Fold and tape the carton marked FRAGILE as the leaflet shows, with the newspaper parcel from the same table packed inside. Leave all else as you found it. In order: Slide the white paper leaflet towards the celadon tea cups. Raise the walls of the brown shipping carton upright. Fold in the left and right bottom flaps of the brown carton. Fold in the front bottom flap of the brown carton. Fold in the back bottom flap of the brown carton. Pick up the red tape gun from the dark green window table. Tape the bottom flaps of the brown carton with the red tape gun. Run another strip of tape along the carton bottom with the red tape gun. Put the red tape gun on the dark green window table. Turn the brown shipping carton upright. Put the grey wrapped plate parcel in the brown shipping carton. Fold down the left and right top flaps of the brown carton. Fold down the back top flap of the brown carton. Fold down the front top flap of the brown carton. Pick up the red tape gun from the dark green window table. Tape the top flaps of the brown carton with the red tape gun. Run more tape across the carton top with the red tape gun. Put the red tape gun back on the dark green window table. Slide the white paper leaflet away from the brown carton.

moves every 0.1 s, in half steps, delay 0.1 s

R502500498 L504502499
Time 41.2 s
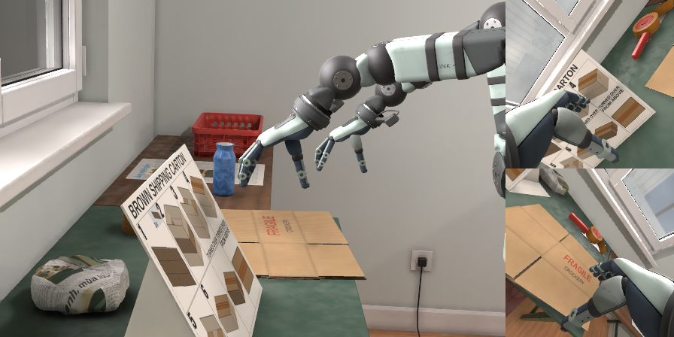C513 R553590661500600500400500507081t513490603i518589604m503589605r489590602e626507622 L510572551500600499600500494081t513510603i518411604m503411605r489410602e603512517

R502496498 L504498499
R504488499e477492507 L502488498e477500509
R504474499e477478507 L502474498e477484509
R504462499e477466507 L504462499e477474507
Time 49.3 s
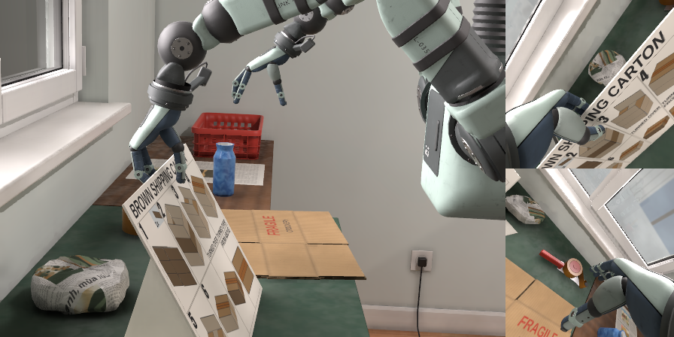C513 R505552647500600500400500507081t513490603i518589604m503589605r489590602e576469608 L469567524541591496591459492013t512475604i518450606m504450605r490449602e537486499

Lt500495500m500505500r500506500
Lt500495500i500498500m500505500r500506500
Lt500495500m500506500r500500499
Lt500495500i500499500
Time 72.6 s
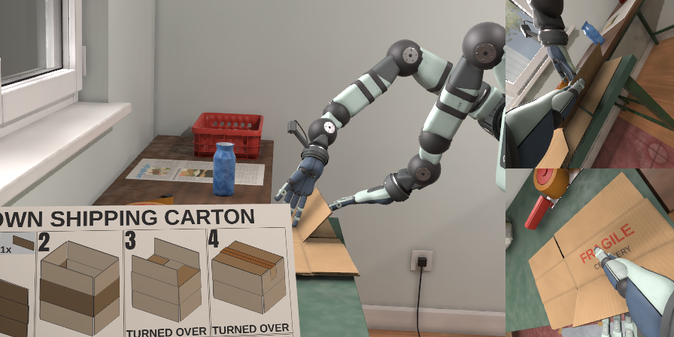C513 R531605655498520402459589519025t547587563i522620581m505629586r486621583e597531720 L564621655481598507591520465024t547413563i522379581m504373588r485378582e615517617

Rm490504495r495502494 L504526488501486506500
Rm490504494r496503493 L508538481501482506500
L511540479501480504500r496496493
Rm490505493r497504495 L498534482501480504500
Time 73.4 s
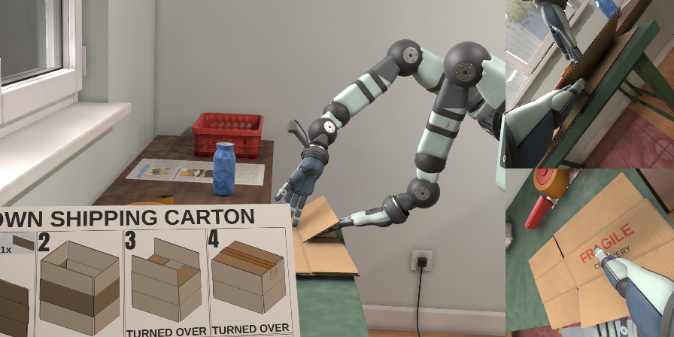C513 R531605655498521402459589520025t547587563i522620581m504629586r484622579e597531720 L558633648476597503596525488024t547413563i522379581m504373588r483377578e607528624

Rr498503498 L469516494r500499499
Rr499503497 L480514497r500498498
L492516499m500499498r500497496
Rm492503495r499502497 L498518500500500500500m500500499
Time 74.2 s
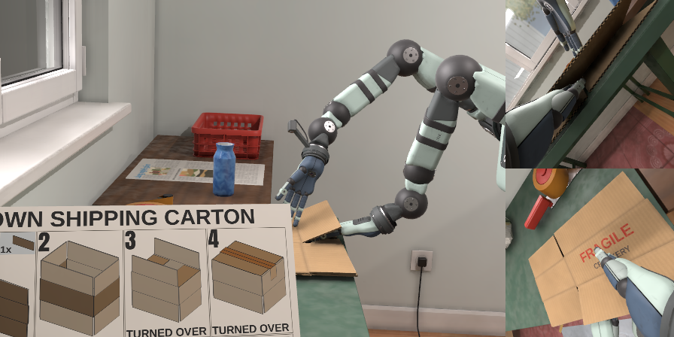C513 R531604656498518402461590518025t547587563i522620581m500629584r484624579e597531722 L552637647472596503596528490027t547413563i522378580m505369583r484376579e604533624

R497460526486500496500 Li500502502m498504503r501500500
R494464548490500499500m504499502r501498502 Lm498505503
R490486579m507498504r501498503 Li501503503r500501502
R487500601m507497505r501498503 Lm498504502
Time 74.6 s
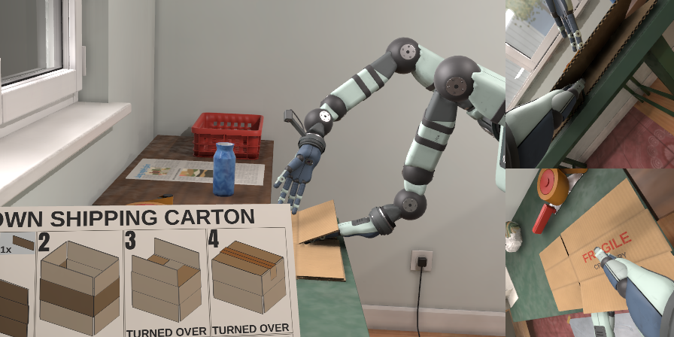C513 R529597667498512401462592512026t547587563i522620581m499631582r484623580e598530731 L552638647472596503596528490027t547413563i522378579m504369582r485376579e604533624

R489502601m504498504 Li501502503m498504504r500502503
R493498602r501500500 Lm498504505r500501502
R495494600r500501499 Li501503504m499505505
R496508582 Li501504505m499505506r500502502
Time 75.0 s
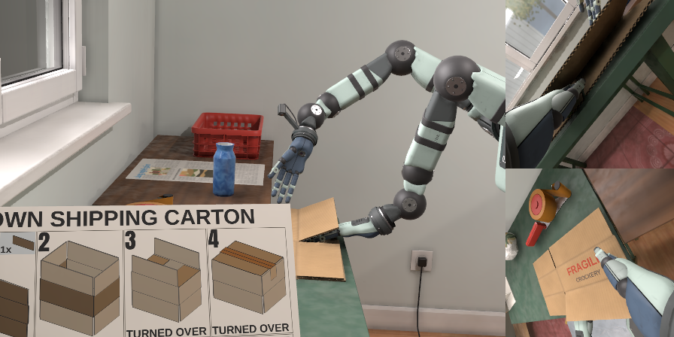C513 R526596691498512401462592512025t547587563i522620581m503629585r485622581e600532744 L552638647473596502596527490027t547413563i522378579m504369581r485376579e604533624

R497532552 Lm499505506r500502503
R499544526 Li501504505m499505507r500503503
R497538508
R498530498 Lm499506507r500502502
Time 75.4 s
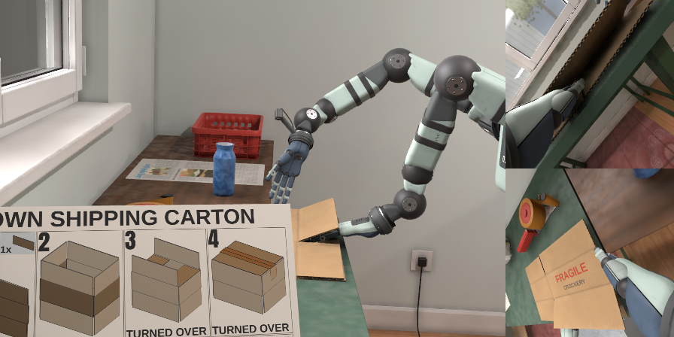C513 R525604696499512401462592512025t547587563i522620581m503629586r485623581e598539748 L552637647472596502596528490027t547413563i522378580m503369583r485377580e604533624

R501528496 Lr500503503
R501522494 Lm499506507
R501510490 Lr500504504
R502504486m500497502 Lm499507508
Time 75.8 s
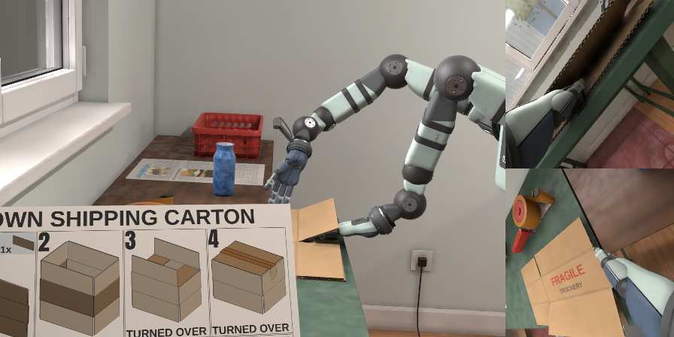C513 R525608695499512401462592512025t547587563i522620581m504629586r485623581e597541747 L552637647472596502596528490027t547413563i522379580m503370583r485378581e604533624

R502502484 Lm499506507
R502500484m500499501 Lr501504504
R502494484496498499500 Li501504503m500507507
R504490488m501499502 Lm500507508
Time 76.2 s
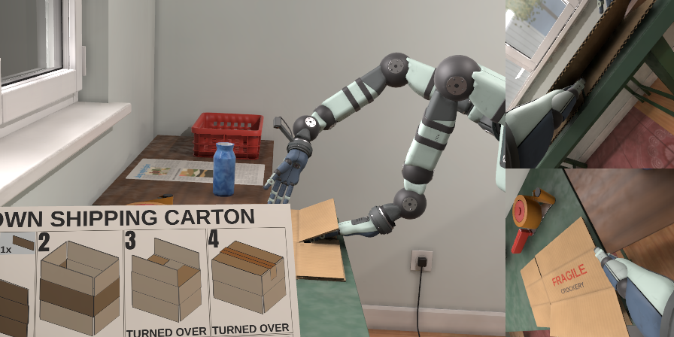C513 R525607693498513401463592513027t547587563i522620581m503633581r485623581e597540745 L552637647472596502596528491026t547413563i522379581m503370584r485378581e604533624

R503486492m501497504 Lm500507508r501504504
R503480492m502496505 Li501505505
R503478490m502495506r500499501 Lm499508508
R503476490
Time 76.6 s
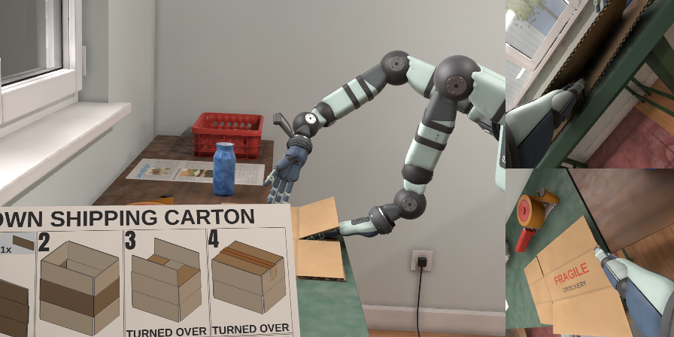C513 R525603692498512401463592512027t547587563i522620581m503633581r485624580e598538745 L552637647472596502595528491025t547413563i523380581m504370585r485379582e604533624

R501474490m501494507 Lr500503504
R502472486m501493507 Li501505505m500508508
R504470484m501493508r501498502 Lr500503504
R505468480m501494507 Lr500502503
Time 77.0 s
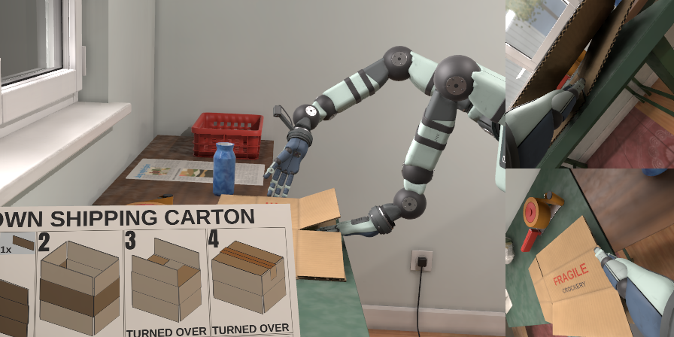C513 R524598691498513401463592512026t547587563i523620582m504631582r485623581e599535745 L551637647472596502595529491025t547413563i523381582m503371585r485379582e604533624

R505468478m501491509r501498502 Lm500508508
R504476482m501492509r500498502
R506490487m500493508 Lr501502502
Rm500491510r500498502 Lm500508509
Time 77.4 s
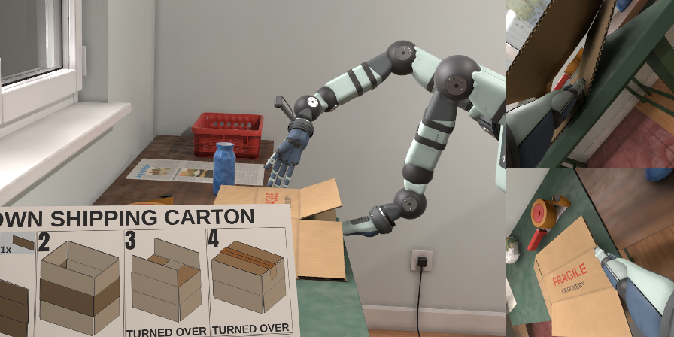C513 R524593689498513401462592513025t547587563i524620582m504630583r486622582e600532744 L552637647472596502595529491025t547413563i523381582m503371585r485379583e604533624

Ri498501498m500493508
Ri498502498m500492509r500498502 Li501504505
R508484481496504499500i498502498m500492509e496498485 Lm501507508
R514460468496512499500m500491509 Lm501507507
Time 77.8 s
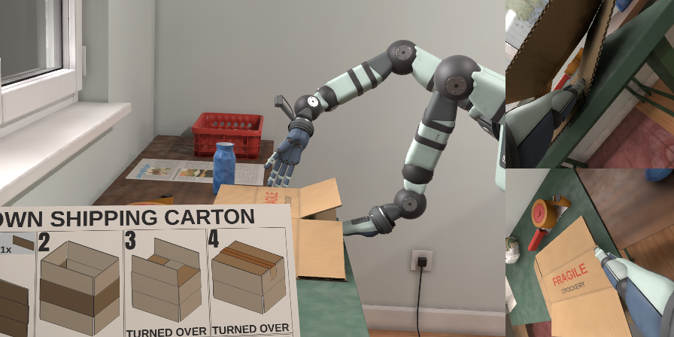C513 R524592689496513401462592514025t547587563i523620582m505630584r486621582e601530743 L552637647471596502595529491025t547413563i522380582m503370585r485379582e604533624

R516444454496512499500i498502498m499491509 Lt499499500i501503504
R511440449m498491509r499499502 Lm501507508
R503444448i498501499r499501499 L507518495498510488500r501501501
R503450442i498501499 L502518484498526488500t502501501i500502502
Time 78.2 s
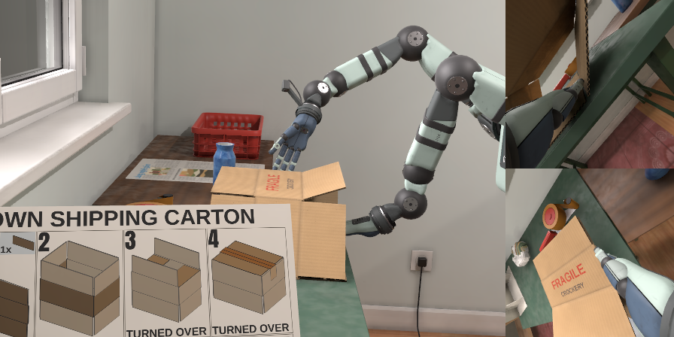C513 R526580679490512401463592515024t547587563i522622579m504625590r485620583e605521738 L552637646472596503595529489023t544411561i523380583m504371586r486379583e604533623

R502454436i500500499r500501498 L501518476498536488500m500507506
R501458432i501500500m499497503 L497516473496538487500t502502502r500501501
R497464429 L495514473496538487500t502502501i499504504m500507506
R495472429i501500499m499498502 L495514473498538488500t501501500i498503503m500507506r499501501
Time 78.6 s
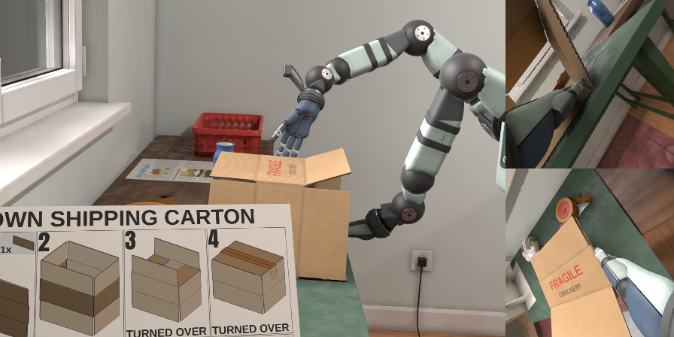C513 R526570665491512401463592515023t547587563i522622580m503624590r485621582e606518731 L550637641474596508589527464024t546413563i524380582m504372586r486379583e604532613

R495480427m499499502 L496516471498540486500m500507505r499500500
R497486425m500499501r500500501 L494514471496540487500i498502501
R498496423i501501499m500500499 L497514479495528489500i498502502m499506505r499500500
R498504423 L503514490497514490500t500499500i498502502m499507506
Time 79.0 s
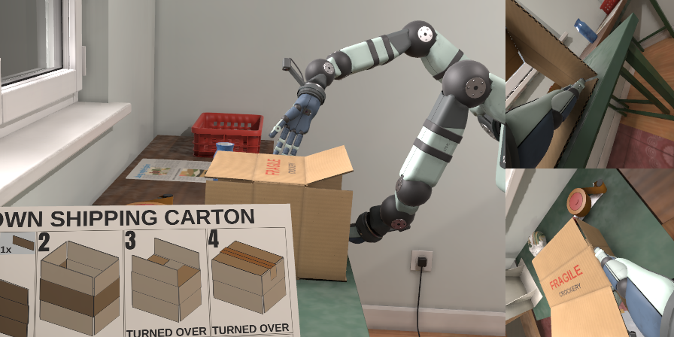C513 R524567648491512401463592515023t547587563i522620582m503625591r485622582e604520721 L548637636479597514578525442026t547413562i523380581m505371584r486378582e604535605

R499512425m500502497 Li498503503m499505504
R501520428i500501498m500502497 L508512499i498503503m499505505
R501528430m500502496r500500499 Lm498504504r499501501
R501536432m500503496 Li499503504m498508508
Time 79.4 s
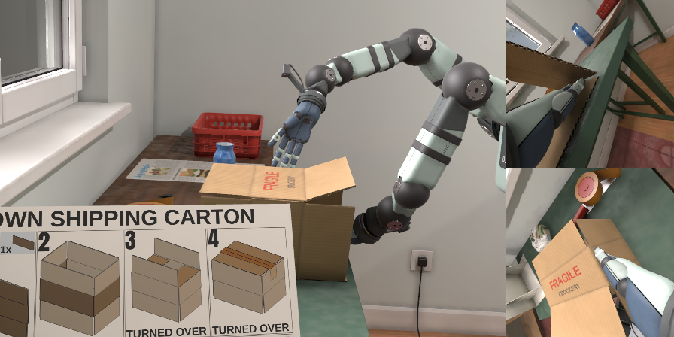C513 R524570632491512401463592514023t547587563i523620582m504625590r485621582e601525711 L548637636480597514577524441026t547413562i522379580m504370583r485378581e604535604

R500542436i500501499m500503495 Lm499508509
R502546440m500502495 Lm499508509r500502502
R503536458m499502495 Lm499508509
R504518482i500501498r500500501 Lm498509509r500502502
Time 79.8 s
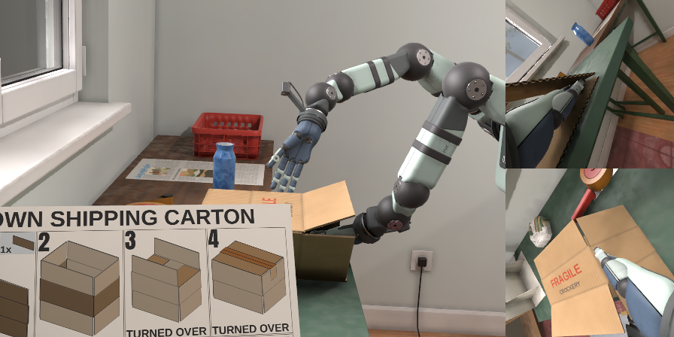C513 R523578619491512401463592515025t547587563i523621581m505629585r485621581e598532702 L548637636480597514577524441025t546413563i522379581m504371584r485378581e604535604

R504498515m498499499 Lm499509509r500502503
R502476547m497500499 Lm499506508
R501456573i500501499m498499501e503474543 L508514499495500493500
R505454585m500502499 Lm499508509
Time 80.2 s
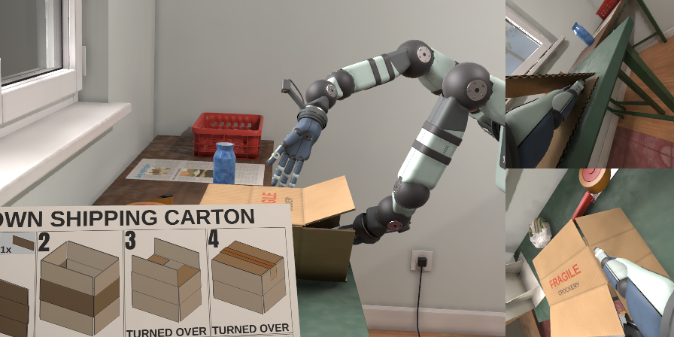C513 R523573627491512401463592514024t547587563i522620583m503628584r485621582e600527707 L548637635480597514577524441026t546413562i522379581m504370584r485378581e604535604

R509466586m501502500r500500499 Li500504504r500501502
R511478584i500502498m501501501
R509490586m500499502 Lm499509509
R505498587 Lm499510510r501501501
